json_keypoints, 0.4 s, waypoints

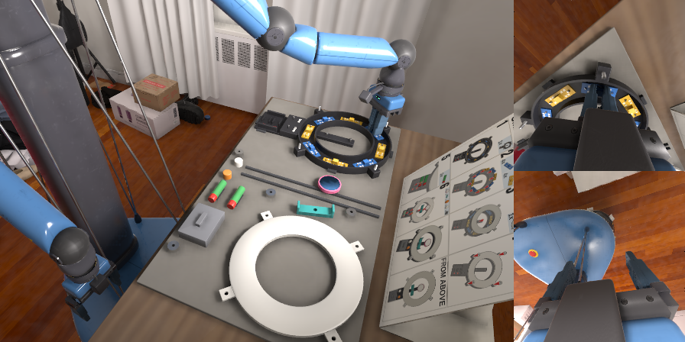R 136 -214 554, 0 0 -100, 0 -100 0, 94. L 592 489 796, -1 -1 -100, 77 -64 0, 13. Base. Camera 658 -408 1393, -32 65 -69, 88 47 3
{"right": {"points": [136.0, -213.9, 673.6, 136.0, -156.9, 553.6, 136.0, -270.9, 553.6]}, "left": {"points": [592.1, 490.3, 915.5, 604.1, 478.6, 795.6, 578.9, 499.5, 795.5]}, "base": [0.0, 0.0, 0.000]}

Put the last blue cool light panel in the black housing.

{"right": {"points": [136.3, -213.7, 673.5, 136.3, -156.7, 553.5, 136.2, -270.7, 553.5]}, "left": {"points": [592.2, 489.8, 910.7, 609.9, 473.2, 790.8, 573.2, 503.7, 790.7]}, "base": [0.0, 0.1, 0.000]}
